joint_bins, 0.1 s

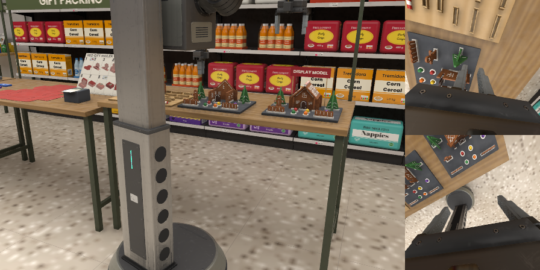R joints -30 141 33 125 -57 29 162, 422 -341 1245, 0 0 -100, 0 -100 0, 110. L joints 97 29 -120 90 -64 6 76, 558 265 1010, 0 0 -100, 97 26 0, 24. Torso joints 882. Base. Camera -988 -1056 1285, 73 62 -31, 65 -76 0

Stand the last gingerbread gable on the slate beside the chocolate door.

126 128 128 129 129 126 129 255 128 139 125 131 129 126 119 56 131 128 128 128
